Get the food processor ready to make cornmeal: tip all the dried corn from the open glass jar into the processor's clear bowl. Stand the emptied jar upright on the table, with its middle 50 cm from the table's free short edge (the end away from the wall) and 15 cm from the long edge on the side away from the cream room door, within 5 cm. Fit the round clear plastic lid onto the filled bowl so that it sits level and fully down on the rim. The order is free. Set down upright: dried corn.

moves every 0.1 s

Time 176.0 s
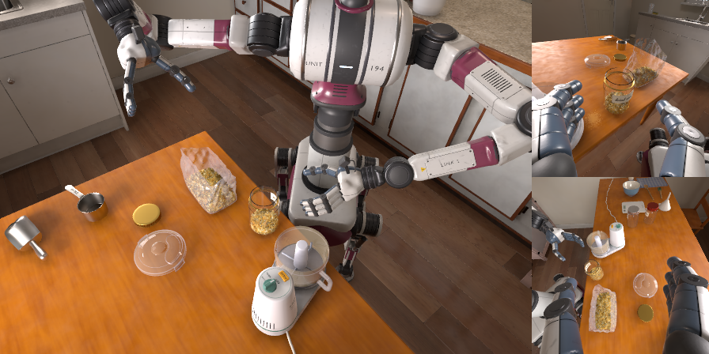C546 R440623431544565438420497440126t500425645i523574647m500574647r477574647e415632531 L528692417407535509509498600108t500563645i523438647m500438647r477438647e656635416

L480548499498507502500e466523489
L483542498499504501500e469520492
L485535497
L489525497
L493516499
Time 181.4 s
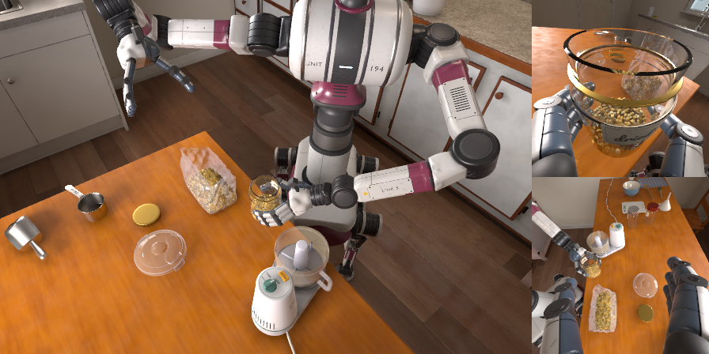C546 R440623431544565438420497440126t500425645i523574647m500574647r477574647e415632531 L498705419406533512507483598079t500549645i523454647m500452647r477450647e624652411

L505487500517493498500
L506487501518493498500t500472496i500517498m500518498r500517499
L507488500518492498500
L508489500518492499500
L508488500517493499500
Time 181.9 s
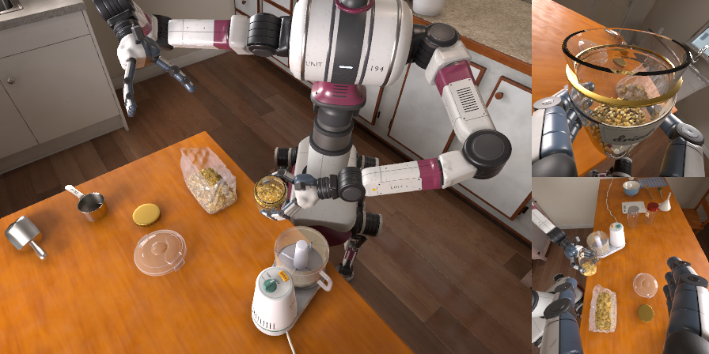C546 R440623431544565438420497440126t500425645i523574647m500574647r477574647e415632531 L502698419406532510493452587079t500548644i523454646m500451646r477449646e631654413

L508488500517493499500e514505504
L509489499518493499500
L509489499518493498500
L509490497517492498500
L509491497517492499500
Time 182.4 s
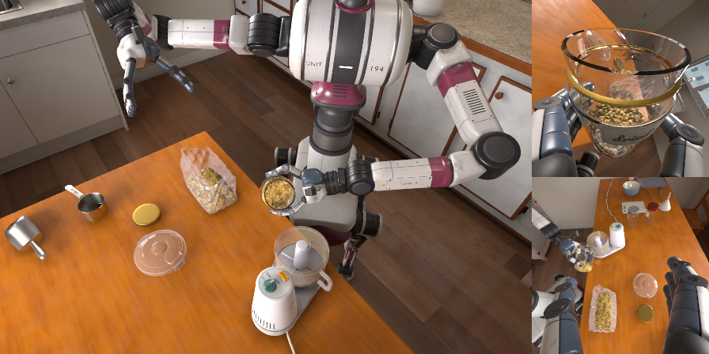C546 R440623431544565438420497440126t500425645i523574647m500574647r477574647e415632531 L506693418406532507480427565079t500548644i523453646m500451646r477449646e639658416

L510491495518493499500
L509491494518493499500
L508492492517492498500
L507495491517492498500e507502503
L506495490518493499500e506496500
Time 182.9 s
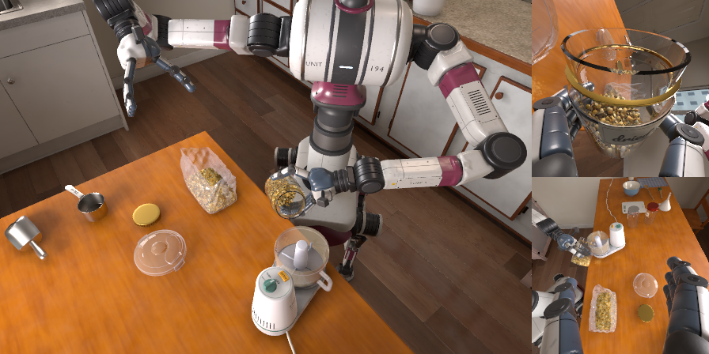C546 R440623431544565438420497440126t500425645i523574647m500574647r477574647e415632531 L511690415406532504471412538079t500548644i523453646m500451646r477449646e644660419

L505495489518494500500
L505496489518495500500
L504495490518497502500e503505503
L502494491518499503500e502520510
L502494492518500504500
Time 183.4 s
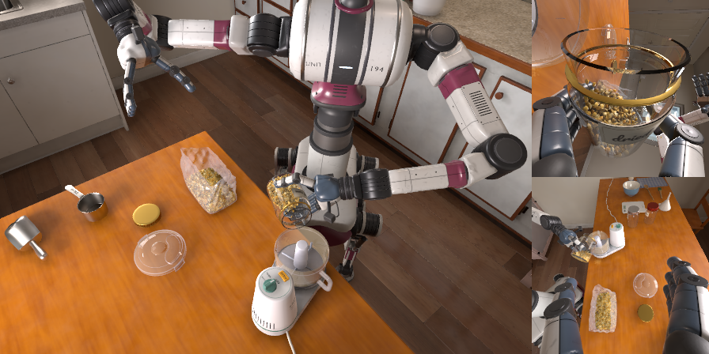C546 R440623431544565438420497440126t500425645i523574647m500574647r477574647e415632531 L513687409404527509473404500079t500548644i523453646m500451646r477449646e646662420

L502492492518500505500
L502493493518500505500
L502493493517500505500
L502494493515500504500
L502494494513500503500
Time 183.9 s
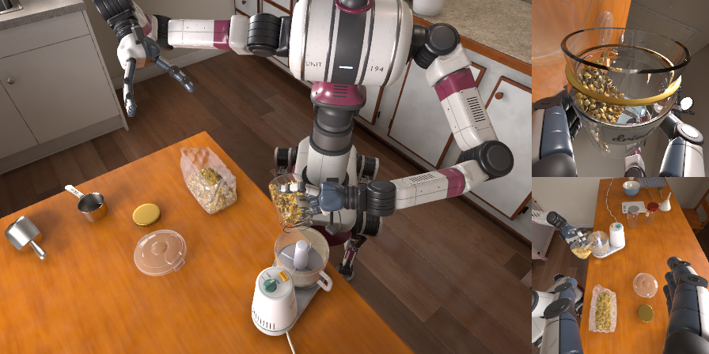C546 R440623431544565438420497440126t500425645i523574647m500574647r477574647e415632531 L514683405402515516481406471079t500547644i523453646m500451646r477449646e645672426

L501495494512500503500
L501497494510500503500e496510506
L501497495509499502500e497509505
L501497496508499502500e498506503
L501497496507500502500e498503502
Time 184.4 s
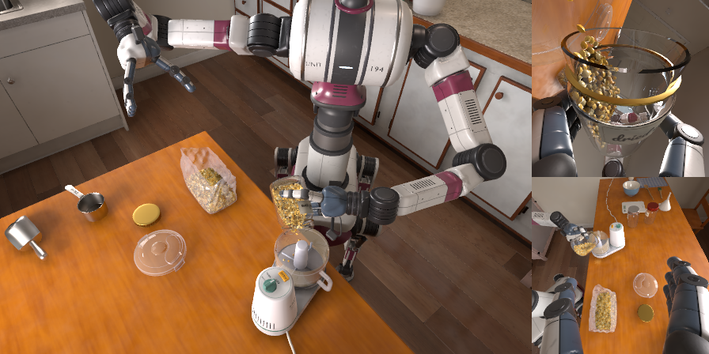C546 R440623431544565438420497440126t500425645i523574647m500574647r477574647e415632531 L515682403402508517485412454079t500547644i523453646m500451646r477449646e643676428

L501497496506500502500e498503502
L501497496506500501500e498503502
L501498496506500501500e498502501
L501497496506500501500
L501497496506500501500
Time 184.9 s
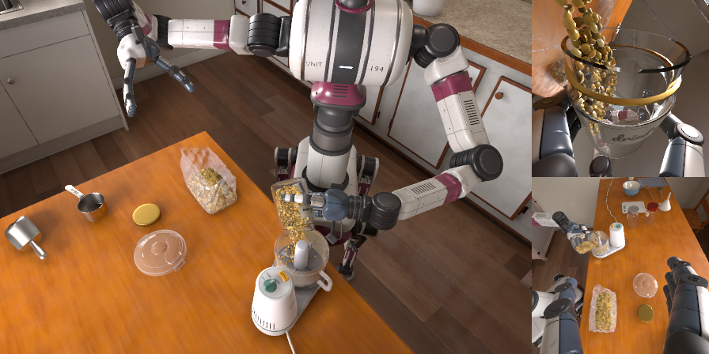C546 R440623431544565438420497440126t500425645i523574647m500574647r477574647e415632531 L515680401402503518487418445079t500547644i523453646m500451646r477449646e642678429

L501496496506500502500
L501496496506500502500
L501495496506500501500
L501495496506500501500
L501495496506500501500
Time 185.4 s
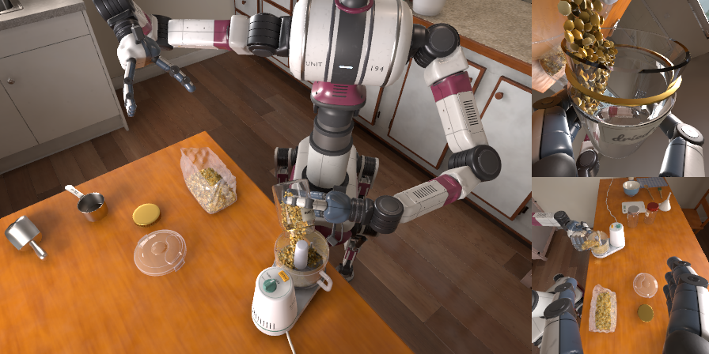C546 R440623431544565438420497440126t500425645i523574647m500574647r477574647e415632531 L516678398402498518490424435079t500548644i523453646m500451646r477449646e641678429

L501495496506500502500
L501494495506500502500
L502494494507500502500
L502493493508500502500
L502493493510500502500
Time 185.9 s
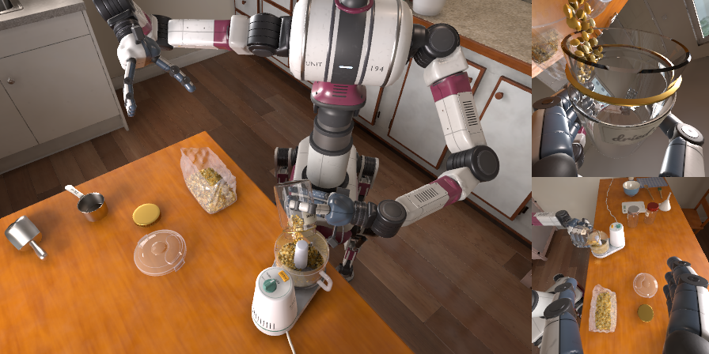C546 R440623431544565438420497440126t500425645i523574647m500574647r477574647e415632531 L517675395402491518492434426079t500548644i523453646m500451646r477449646e640679429

L502492492511500502500e496504502
L502492490511499503500e496505502
L502492490511499503500e497502501
L502491491510500503500
L502493494508500502500
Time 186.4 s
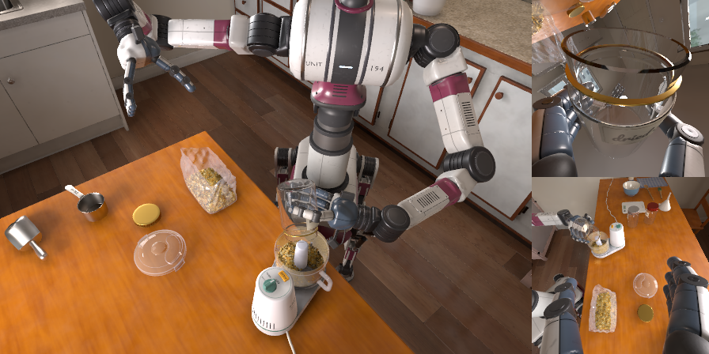C546 R440623431544565438420497440126t500425645i523574647m500574647r477574647e415632531 L518671390403483515496449414079t500548644i523453646m500451646r477449646e639680429

L501496496505500501500
L501498498503500501500
L500499499
hold
hold
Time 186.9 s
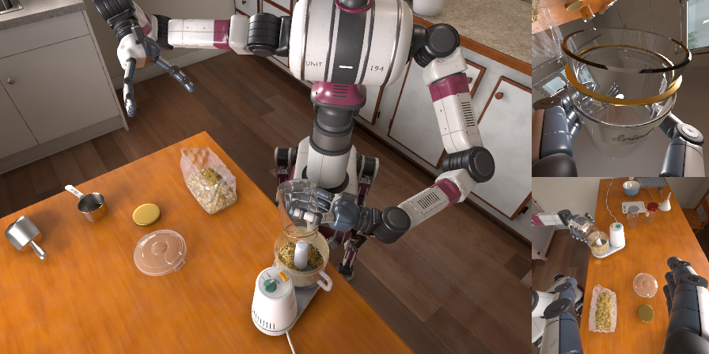C546 R440623431544565438420497440126t500425645i523574647m500574647r477574647e415632531 L518670389403481514496453412079t500548644i523453646m500451646r477449646e638680429

L499500503497500499500
L499501506494500498500
L498501510489500497500
L497502513486500497500
L496503516483500496500
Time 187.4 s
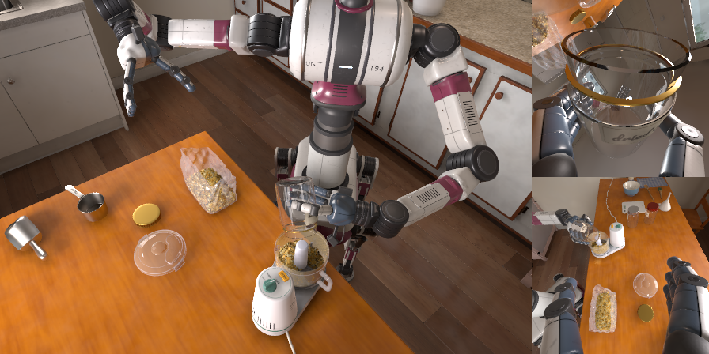C546 R440623431544565438420497440126t500425645i523574647m500574647r477574647e415632531 L517671394402488517494438421079t500548644i523453646m500451646r477449646e640679429

L496504517482500495500e506495497
L496503517482500495500
L496503517482500495500
L496503516481500495500
L496505516482501495500
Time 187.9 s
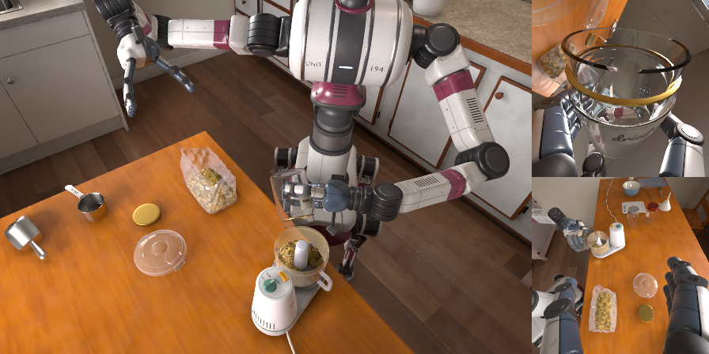C546 R440623431544565438420497440126t500425645i523574647m500574647r477574647e415632531 L514674403402504518487416447079t500548644i523453646m500451646r477449646e644674426

L496506516482501495500e505490495
L497506516482500495500e505488494
L497506516482500495500
L496505516482500496500
L495507515482501496500
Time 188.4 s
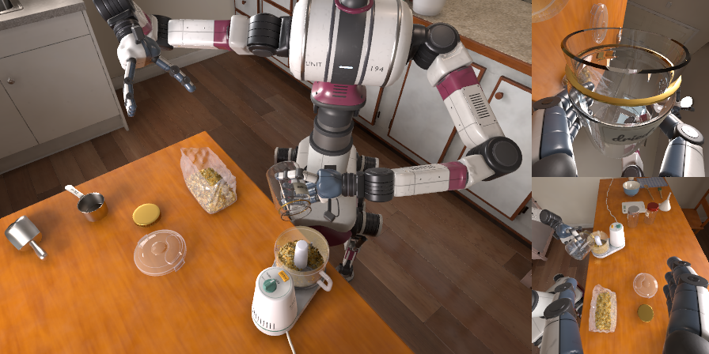C546 R440623431544565438420497440126t500425645i523574647m500574647r477574647e415632531 L512678412403517514480405477079t500548644i523453646m500451646r477449646e646667423

L494508513481501496500
L492510509481502497500
L490511506482503498500e490490492
L489513503482503498500
L488513502482503498500
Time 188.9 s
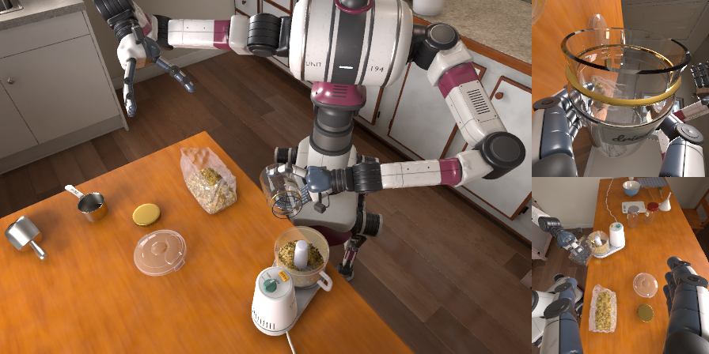C546 R440623431544565438420497440126t500425645i523574647m500574647r477574647e415632531 L508684415404525511475403508079t500548644i523453646m500451646r477449646e642659417

L488513499481503499500
L488513499481504499500e485496495
L488513499482504499500e486506499
L488514498482503498500e487510501
L488513497481503499500
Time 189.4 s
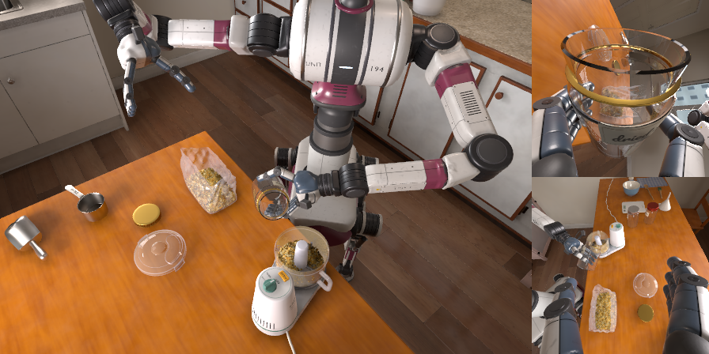C546 R440623431544565438420497440126t500425645i523574647m500574647r477574647e415632531 L500692415405531507475414545079t500548644i523453646m500451646r477449646e634659415

L488513496481503499500
L488513498482503499500
L488514498482503499500
L488513498481503499500
L488514497481503499500
